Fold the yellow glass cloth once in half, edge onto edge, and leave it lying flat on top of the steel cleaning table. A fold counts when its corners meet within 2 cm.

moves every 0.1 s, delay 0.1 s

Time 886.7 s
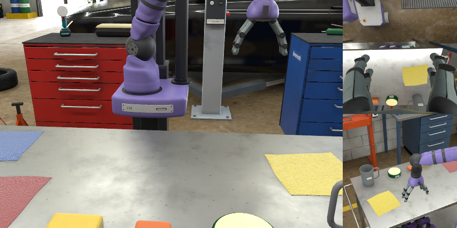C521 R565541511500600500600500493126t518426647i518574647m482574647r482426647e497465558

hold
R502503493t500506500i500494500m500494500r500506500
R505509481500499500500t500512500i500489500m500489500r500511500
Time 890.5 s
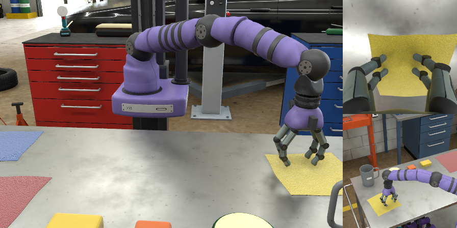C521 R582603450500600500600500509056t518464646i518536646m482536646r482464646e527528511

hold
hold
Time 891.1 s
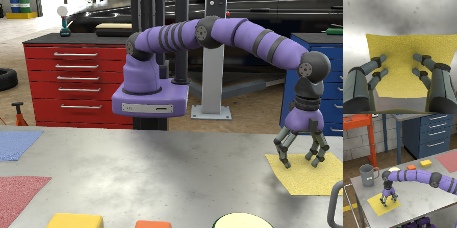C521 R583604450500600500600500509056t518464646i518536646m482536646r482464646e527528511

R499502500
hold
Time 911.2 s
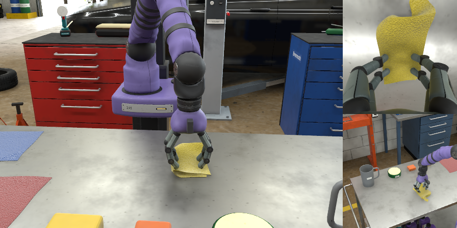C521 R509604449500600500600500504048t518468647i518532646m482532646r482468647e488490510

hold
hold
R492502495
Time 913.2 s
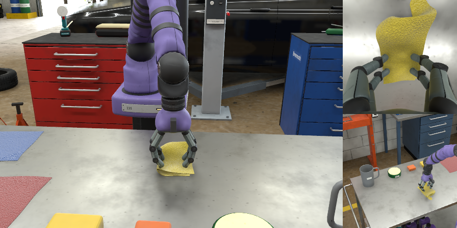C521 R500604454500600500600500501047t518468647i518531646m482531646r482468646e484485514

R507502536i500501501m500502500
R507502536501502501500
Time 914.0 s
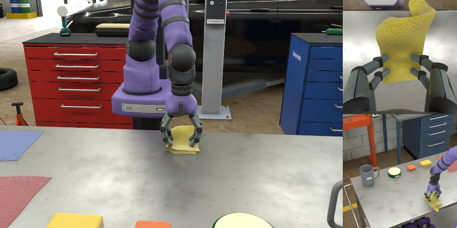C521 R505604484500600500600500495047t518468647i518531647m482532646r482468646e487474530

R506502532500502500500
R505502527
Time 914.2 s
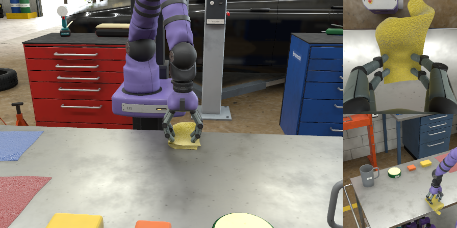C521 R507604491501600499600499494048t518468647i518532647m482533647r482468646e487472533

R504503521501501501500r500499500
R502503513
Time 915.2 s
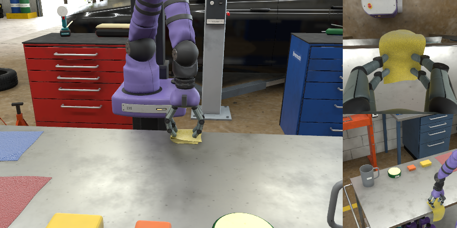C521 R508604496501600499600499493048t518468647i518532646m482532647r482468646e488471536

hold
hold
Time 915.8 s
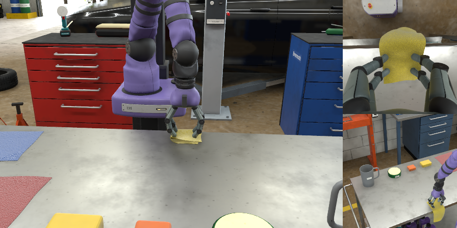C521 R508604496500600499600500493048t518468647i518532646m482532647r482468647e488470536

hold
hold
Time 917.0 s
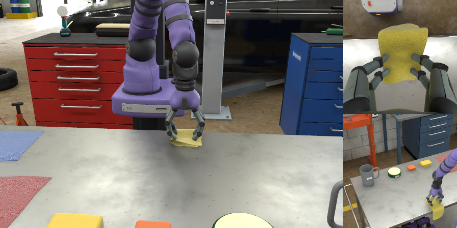C521 R508604490500600500600500493048t518468647i518532647m482532647r482468647e488472532

R499502484m500501500
R500502485
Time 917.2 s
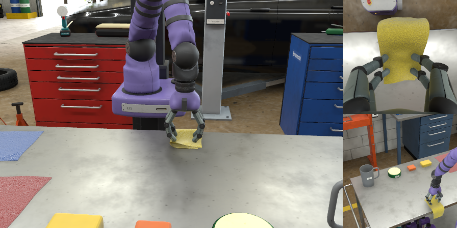C521 R508604487500600500600500493048t518468647i518532647m482532647r482468647e489473531

R499503486
R499503487
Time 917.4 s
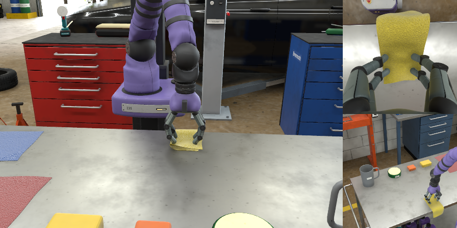C521 R507604484500600500600500493048t518468647i518532647m482532646r482468647e489474529

R500502491
hold
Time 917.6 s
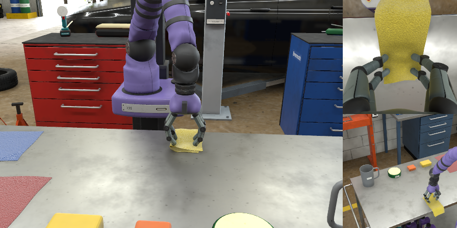C521 R508604481500600500600500493048t518468647i518532647m482532646r482468647e489475528

hold
hold
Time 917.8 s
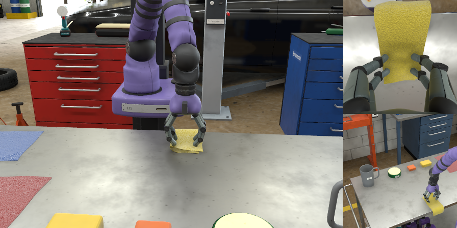C521 R508604481500600500600500493048t518468647i518532647m482532646r482468647e489475528

hold
hold
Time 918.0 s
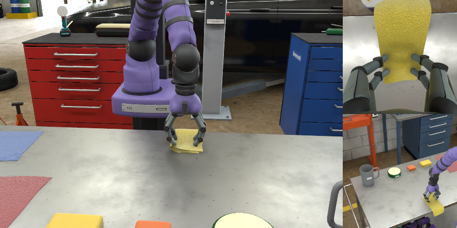C521 R508604481500600500600500493048t518468647i518532647m482532646r482468647e489475528

hold
R499503496
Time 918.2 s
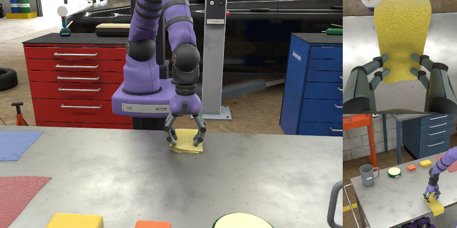C521 R508604481500600500600500493048t518468647i518532647m482532646r482468647e489475528

R499503491
R499502488
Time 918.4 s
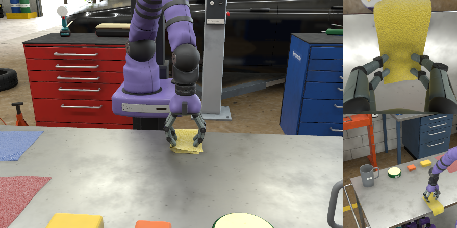C521 R507604480500600500600500493048t518468647i518532647m482532646r482468647e489476527

R499502486
R499503484i500501500
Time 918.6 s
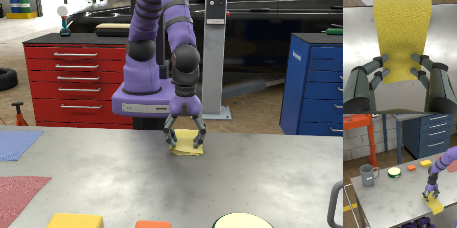C521 R507604477500600500600500493048t518468647i518532647m482532646r482468647e488477526

R499502482
R498502479
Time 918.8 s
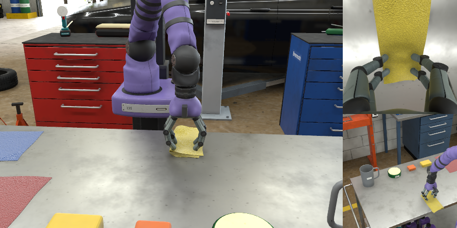C521 R507604473500600500600500493048t518468647i518532647m482532646r482468647e488478524

R498502478
R499502478
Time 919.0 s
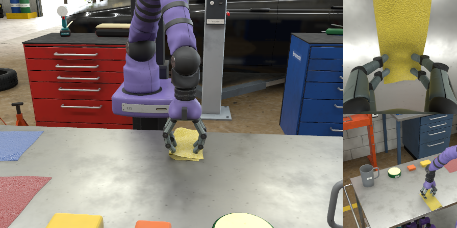C521 R507604468500600500600500493048t518468647i518532646m482532646r482468647e488480521

R499502477
R499502479
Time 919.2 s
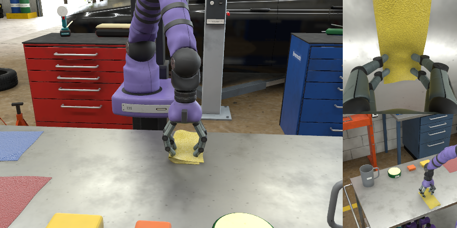C521 R507604463500600500600500493048t518468647i518532646m482532646r482468647e488482518

R499502481
R499502483
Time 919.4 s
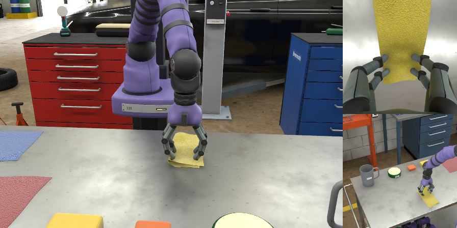C521 R507604460500600500600500493048t518468647i518532646m482532646r482468647e488483517

R499502485
R499502488m500501501
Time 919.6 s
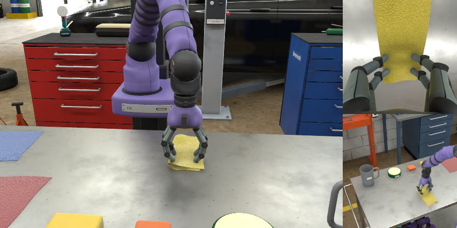C521 R506604455500600500600500493048t518468647i518532646m482532646r482468647e488486515

R499502490
R500502494
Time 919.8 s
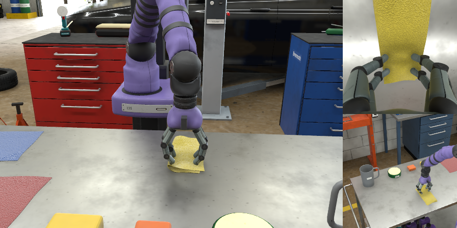C521 R506604453500600500600500493048t518468647i518532646m482532647r482468647e488487513

R500502498
hold
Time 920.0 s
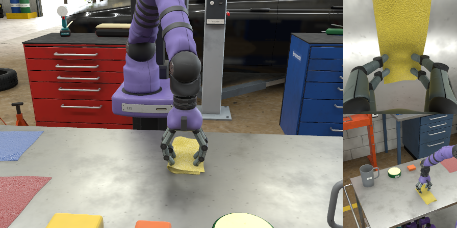C521 R506604453500600500600500493048t518468647i518532646m482532647r482468647e488487513

Ri500501501
R500501500
R500496500
R500488501
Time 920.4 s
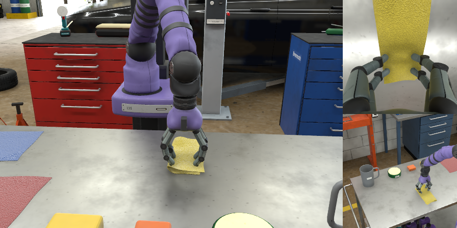C521 R506604453500600500600500493048t518468647i518532647m482532647r482468647e488487513

R499481504
R498478507i500499499m500499499
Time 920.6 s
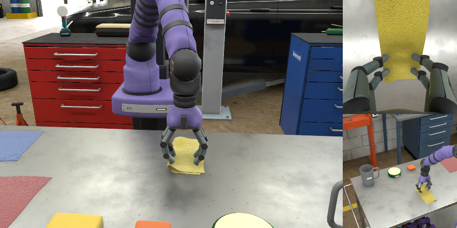C521 R506601453500600500600500493049t518468647i518533647m482533647r482468647e487485516

R498480509
R498484509
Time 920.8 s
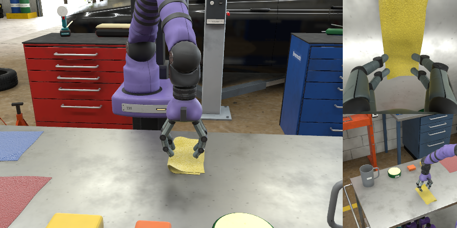C521 R506596454500600500600500493048t518468647i518533647m482532647r482468647e486482519

R499492506
hold
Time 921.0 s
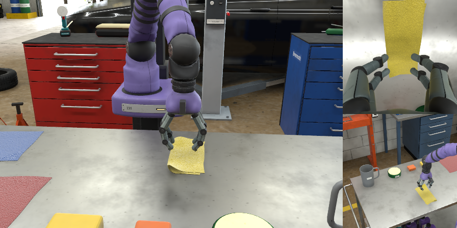C521 R505593456500600500600500493048t518468647i518532646m482532646r482468647e485480520

R500500500
hold
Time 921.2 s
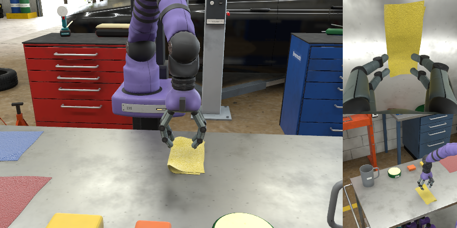C521 R505593456500600500600500493048t518468647i518532646m482532646r482468647e485480520

R498499499t500497500i500503500m500503500r500498500
R491501492t500494500i500506500m500506500r500494500e500503496
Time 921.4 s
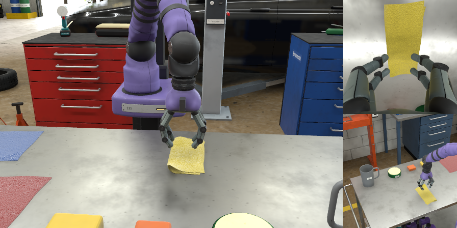C521 R505593456500600500600500493048t518468647i518532646m482532646r482468647e485480520

R484503484
R478505479
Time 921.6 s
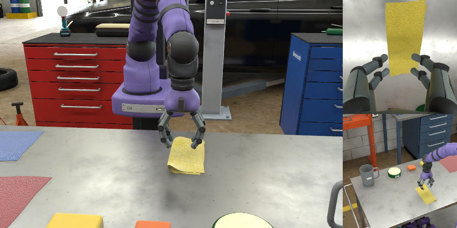C521 R503593454500600500600500493055t518464647i518535646m482535646r482465647e485482518

R475507478
R479511484
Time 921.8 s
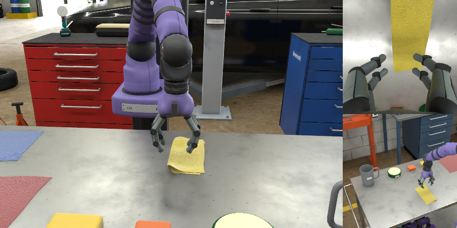C521 R497594449500600500600500493059t518463647i518537646m482537646r482462647e482484515

R486515491
R489515497
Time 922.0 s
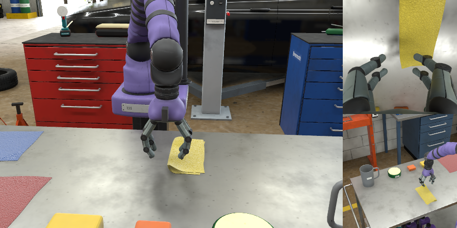C521 R493597446500600500600500493059t518462647i518538646m482537646r482462647e481486512

R489514500
R489512501
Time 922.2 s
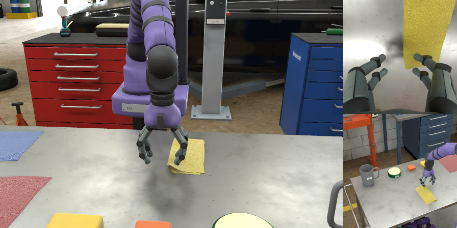C521 R491601445500600500600500493059t518462647i518538646m482537646r482462647e480488510

R489509501
R490505501
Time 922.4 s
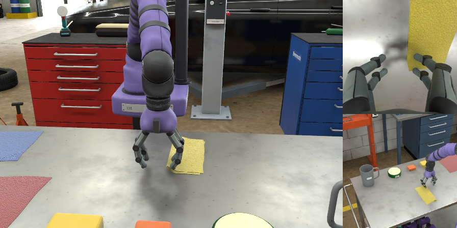C521 R489603446500600500600500493059t518462647i518538646m482538646r482462647e479488510

R491500501
R493493501
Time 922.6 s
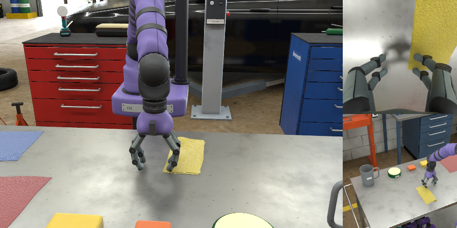C521 R486604446500600500600500493059t518462647i518538646m482538646r482462647e478488510

R496485501
R500476502
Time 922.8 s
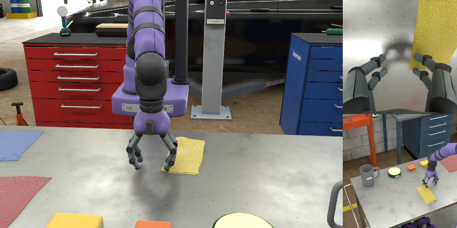C521 R485603446500600500600500493059t518462647i518538646m482538646r482462647e477487510

R503470505
R509466512
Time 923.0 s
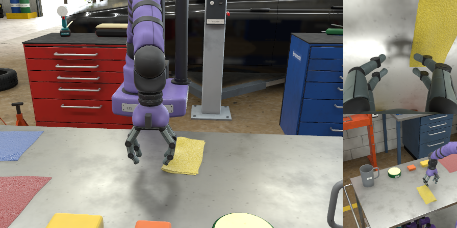C521 R485596446500600500600500493059t518462647i518538646m482538646r482462647e477483514

R514464519
R518465523
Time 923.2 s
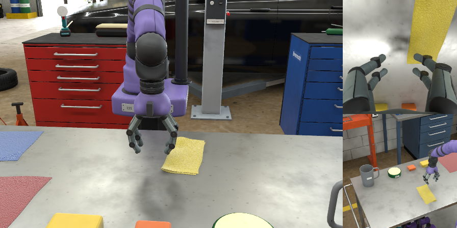C521 R488588450500600500600500493059t518462647i518538646m482538646r482462647e477478520

R519467526
R520469526
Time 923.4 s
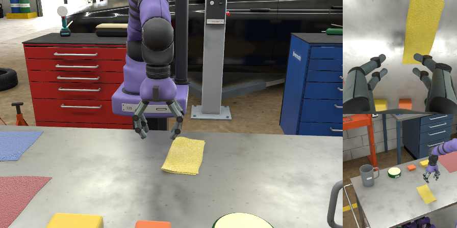C521 R492581455500600500600500493059t518462647i518538646m482538646r482462647e478473527

R519470525
R515475521
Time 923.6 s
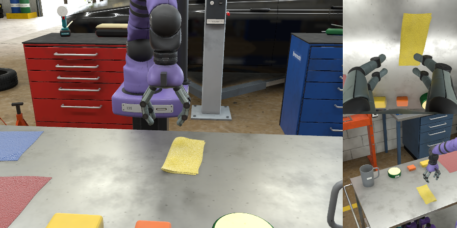C521 R496574461500600499600500493059t518462647i518538646m482538646r482462647e479470533

R511482516
R506491508
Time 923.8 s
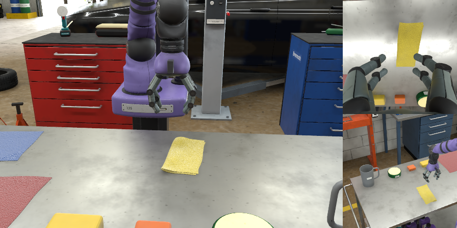C521 R499569465500600499600500493059t518462647i518538646m482538646r482462647e478468538

R502497502
hold
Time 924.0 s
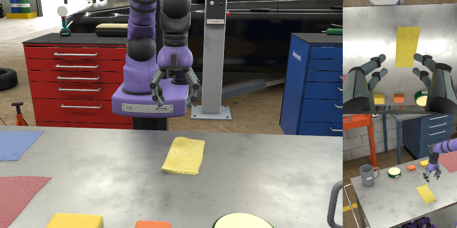C521 R500567467500600500600500493059t518462647i518538646m482538646r482462647e478467538

R500500500
hold
